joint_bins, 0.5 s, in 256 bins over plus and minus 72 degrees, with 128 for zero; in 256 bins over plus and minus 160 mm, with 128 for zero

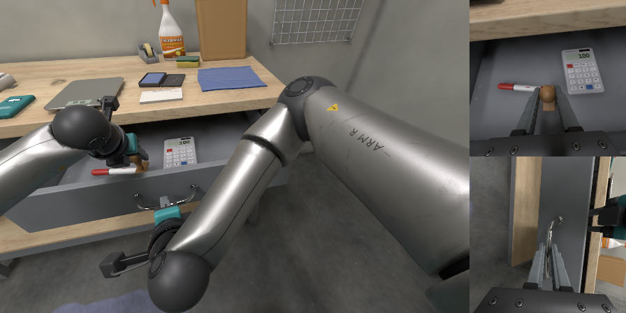R joints 90 5 -122 129 -164 97 42, 371 74 48, 84 22 -50, 52 -2 85, 11. L joints 57 42 -57 111 -142 86 55, 521 146 74, 61 0 -79, 0 -100 0, 30. Torso joints 85. Camera 92 -20 415, 73 -17 -66, -23 -97 0

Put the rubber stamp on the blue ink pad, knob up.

128 128 128 128 127 129 129 0 153 118 136 114 146 144 115 0 128
